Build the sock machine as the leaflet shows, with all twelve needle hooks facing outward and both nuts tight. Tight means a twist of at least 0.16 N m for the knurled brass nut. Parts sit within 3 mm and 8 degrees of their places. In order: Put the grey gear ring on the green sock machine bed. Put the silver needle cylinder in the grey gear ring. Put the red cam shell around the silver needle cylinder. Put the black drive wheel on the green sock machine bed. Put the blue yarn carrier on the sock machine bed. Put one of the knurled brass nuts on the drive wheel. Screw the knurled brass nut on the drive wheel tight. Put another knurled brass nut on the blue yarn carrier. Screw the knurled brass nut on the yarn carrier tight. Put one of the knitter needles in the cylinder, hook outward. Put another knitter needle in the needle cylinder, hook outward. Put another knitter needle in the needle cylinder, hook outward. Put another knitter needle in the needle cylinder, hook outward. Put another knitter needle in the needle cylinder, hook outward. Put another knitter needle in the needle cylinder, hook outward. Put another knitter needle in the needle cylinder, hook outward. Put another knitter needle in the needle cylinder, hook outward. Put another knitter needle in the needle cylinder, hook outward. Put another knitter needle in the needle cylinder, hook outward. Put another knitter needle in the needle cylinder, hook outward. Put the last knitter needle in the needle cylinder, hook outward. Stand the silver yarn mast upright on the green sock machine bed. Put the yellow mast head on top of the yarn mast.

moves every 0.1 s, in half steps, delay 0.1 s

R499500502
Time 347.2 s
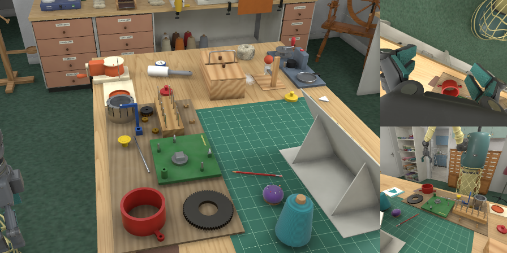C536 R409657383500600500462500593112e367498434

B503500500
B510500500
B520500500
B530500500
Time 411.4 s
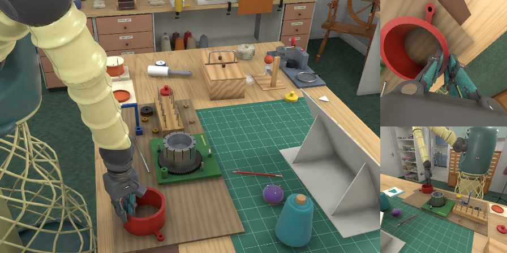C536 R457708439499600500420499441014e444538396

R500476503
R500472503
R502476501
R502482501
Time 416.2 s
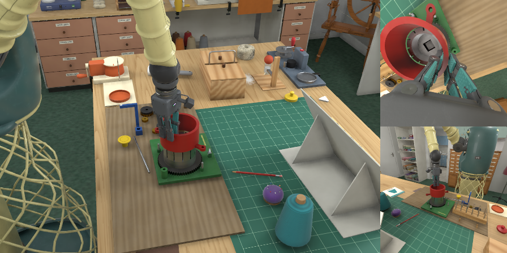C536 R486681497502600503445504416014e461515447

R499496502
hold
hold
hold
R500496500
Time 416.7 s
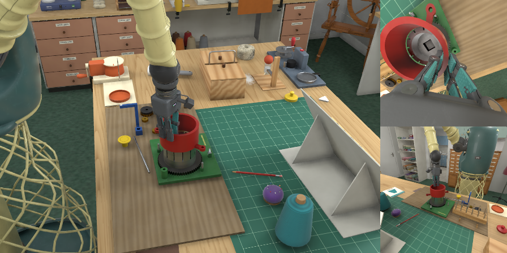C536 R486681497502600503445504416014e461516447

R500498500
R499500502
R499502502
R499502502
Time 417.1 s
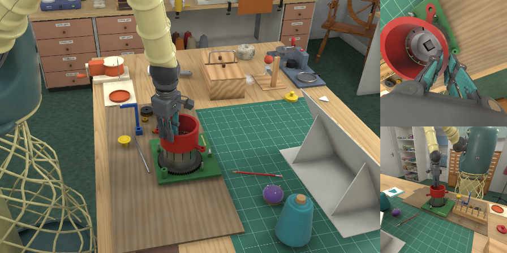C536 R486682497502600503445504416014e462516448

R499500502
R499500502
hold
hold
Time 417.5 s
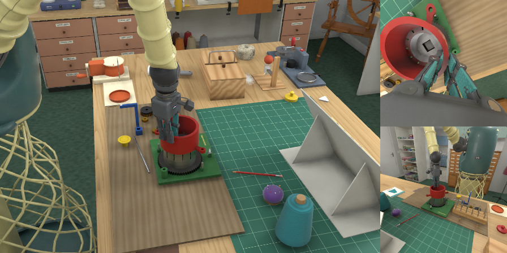C536 R486683497502600503445504416014e462516449

hold
R500498500
R500502500
R499506502
R499508502
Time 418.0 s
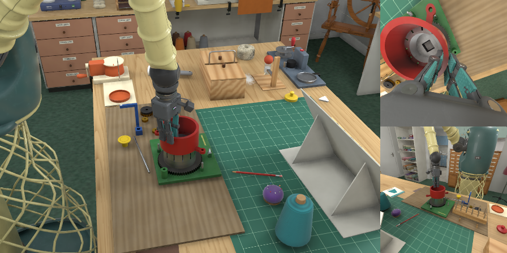C536 R486684497502600503445504416014e463517451

R499508502
R499508502
R498508499
R500508500
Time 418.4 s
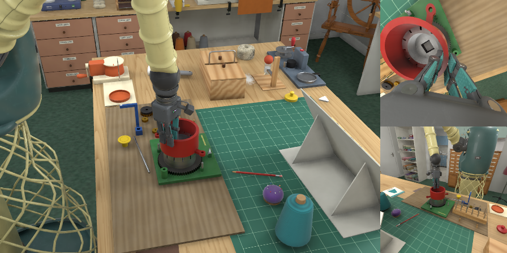C536 R486687497502600503445504416014e466519454

R499508502
R499508502
R499508502
R499508502
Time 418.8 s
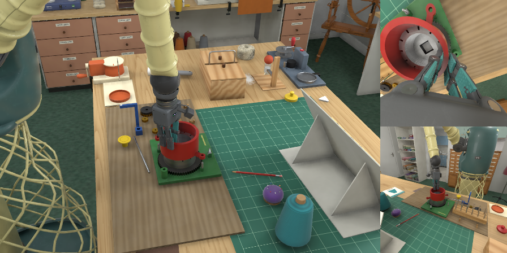C536 R486690497502600503445504416014e468520457

R499508502
R499508502
R498506499
R498502499
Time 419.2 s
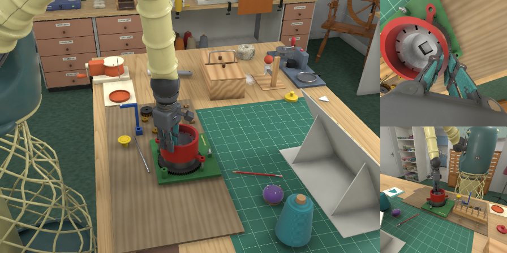C536 R486693497502600503445504416014e470521462

hold
hold
hold
R499496502
R499498502
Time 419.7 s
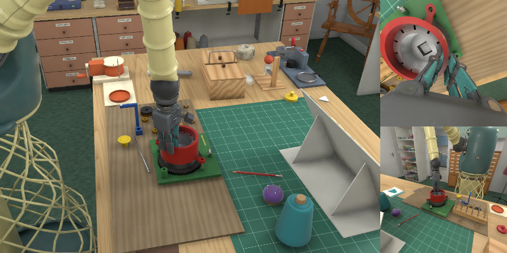C536 R486694497502600503445504416014e470521462

R502500501
R502500501
R502500501
hold
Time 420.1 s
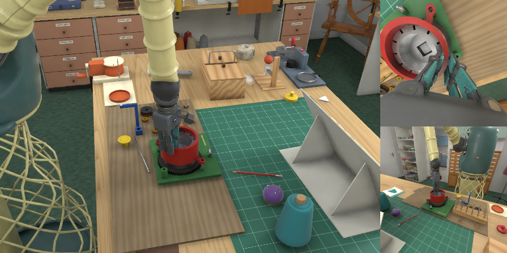C536 R486695497502600503445504416014e470522463

hold
hold
R500496500
hold
hold
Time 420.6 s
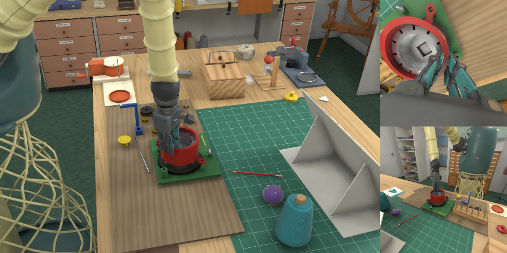C536 R486695497502600503445504416014e471522464

R500496500503500500508
hold
R500502500500500500514
hold
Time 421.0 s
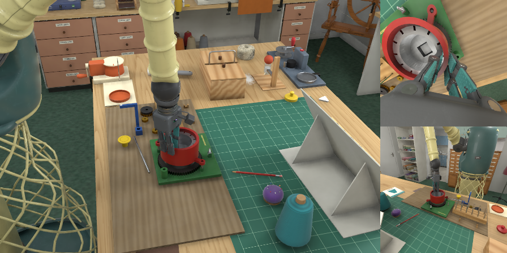C536 R486695497502600504445504417026e471522463

R500502503500500500496
hold
hold
hold
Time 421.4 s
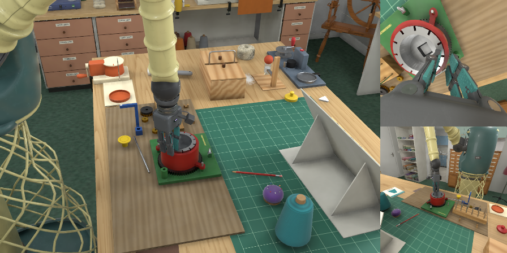C536 R486695497502600504445504417022e471522463

hold
R497502500
R497502500499500502500
hold
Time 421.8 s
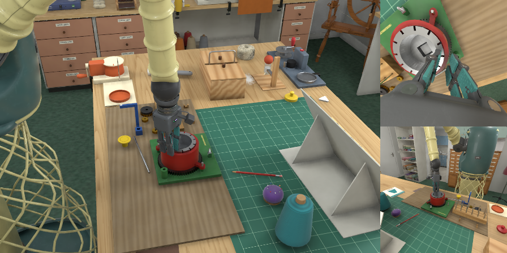C536 R486695497502600503445504416022e471522463

hold
hold
R497480500
R497460500
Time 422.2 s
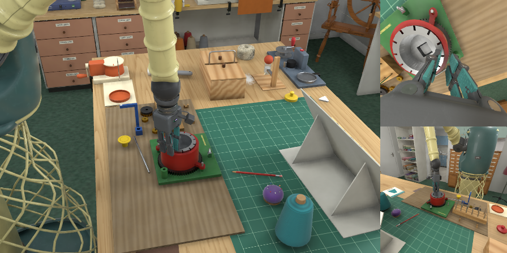C536 R486695497502600503445504416022e471522463

R496450505500504500500
R494452510500508500500
R492464525499518502500
R491476537499528502500
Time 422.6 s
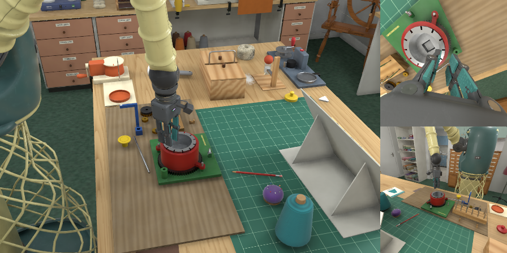C536 R485684500502600503439504421022e464515456

R489488543499532502500
R486496543500534500500e496488563
R484500542502534501500e497490567
R485498538502530501500e497490561
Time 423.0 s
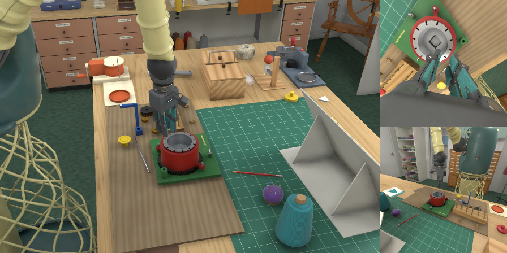C536 R483683508502600502423503436022e463512466

R492498525500518500500e501498523
Re507512474
R500500500502502501500e511518448
R500500497e512520444
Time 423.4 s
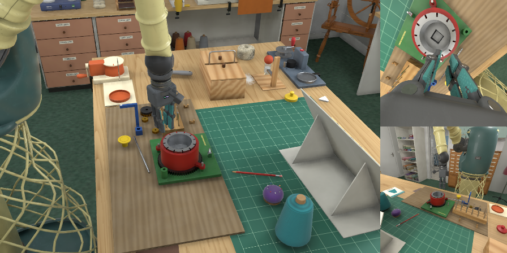C536 R481682512502600502417503445022e464513469

R500500500500500500500e510522443
Re509526441
Re507528440
Re509530438
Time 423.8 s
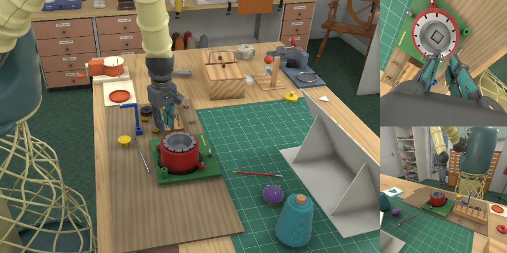C536 R481683512502600502417502445022e465517460

Re510534437
Re509536438
Re507538440
Re507542440
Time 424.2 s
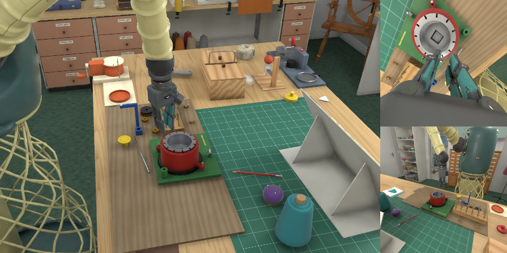C536 R482683512502600502416502445022e467526443

R497500503500502500538e508542446
R494500516500512500500e510524482
R488498532500526500500
R486498543499532502500
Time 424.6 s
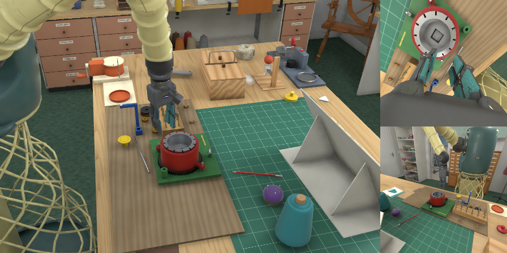C536 R480683515502600502412502453060e469531440

R483498546499534502500
R484498542500532500500e511494545
R486498541500532500500
R487498539502534501500
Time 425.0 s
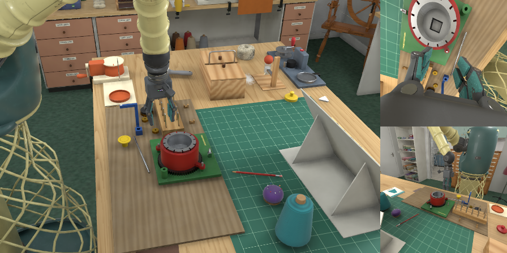C536 R477682523502600501404502473060e471529448

R486498543502534501500
R484498545500532500500e507496546
R486498543499532502500
R488498540500534503500
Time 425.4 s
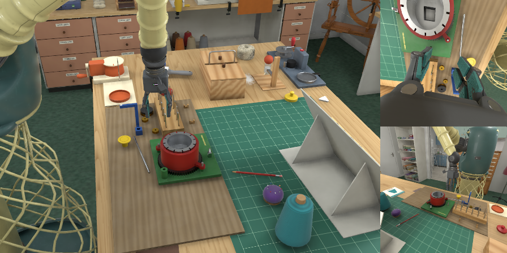C536 R474682533501600500400501502060e474528461

R488498540502534501500
R487498542500532500500
R484498542500532500500e503494548
R484498542500534500500
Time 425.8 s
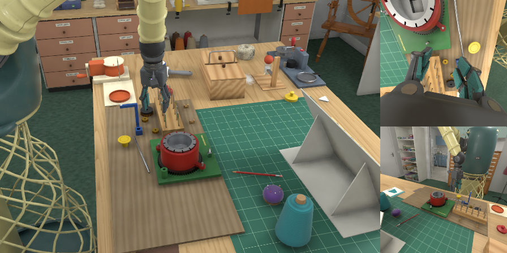C536 R472682541501600500403501523060e474526470

R486500541502534501500
R486502541502532501500
R487502542500532500500e497498548
R489504543500534500500
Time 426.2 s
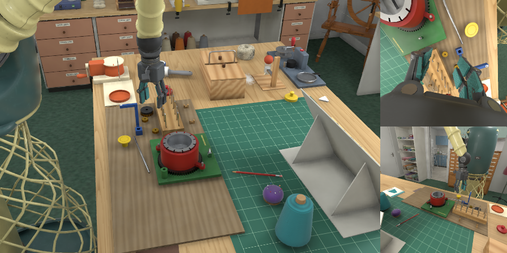C536 R469682551500600500413500550060e474525484

R489506543500534500500
R487506542500532500500
R486506543500532500500
R487508545500532500500
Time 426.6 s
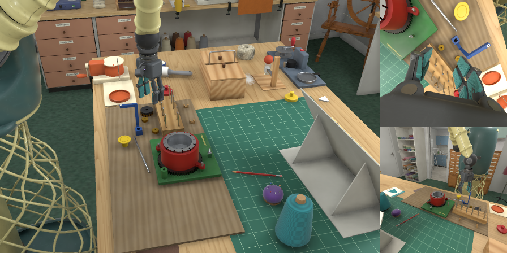C536 R466683560500600500428500570060e472524497

R487510542502532501500e493504550
R487510542502534501500
R488508540500534500500e489502552
R489508543500532500500
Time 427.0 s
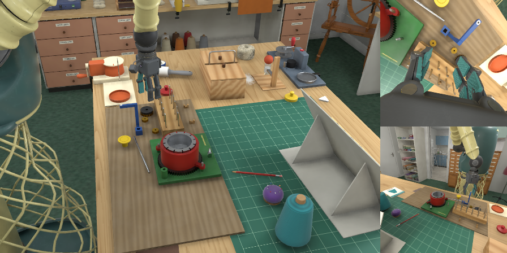C536 R464685568500600500446500584060e470524506

R486508543500532500500
R487508545501534498500e482502554
R487508542501534498500
R488510540500532500500
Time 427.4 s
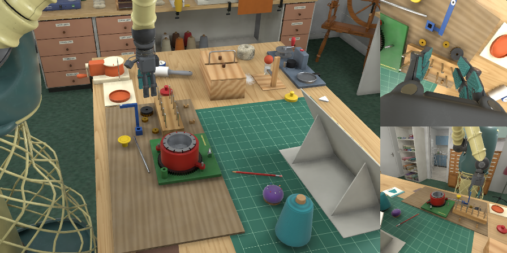C536 R461687579500600500471500596060e466525520

R490510542500532500500
R487508542500534500500
R487508542500532500500
R489508533500526500500
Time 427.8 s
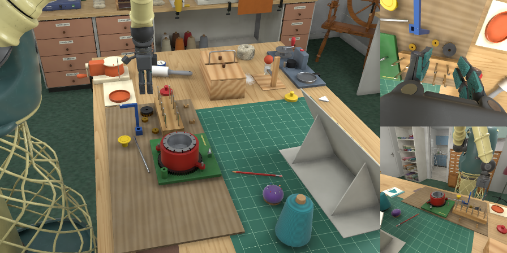C536 R458689588500600499496501600060e462526531

R493510523502518501500
R498524511503510500500e499516526
R500544503
R500554500500500500500e510540530
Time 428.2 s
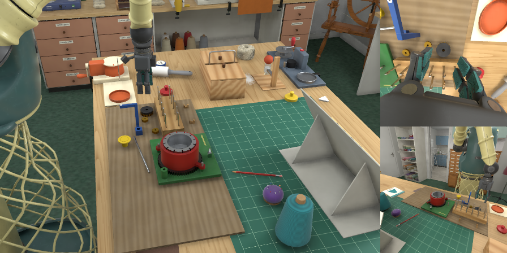C536 R457695591500600500505500600060e461529538

R499556502e512542529
R500556500
R498552499
R497542500e495528533
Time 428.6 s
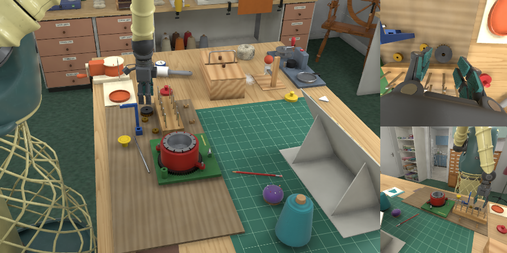C536 R458706591499600500505500600060e463536543

R497530500
R500516500
R500504500
hold
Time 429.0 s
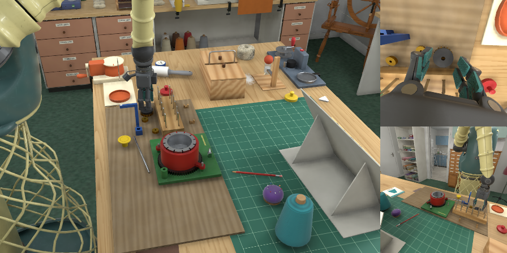C536 R457711591500600500505500600060e462541549

hold
hold
hold
hold
R501502498
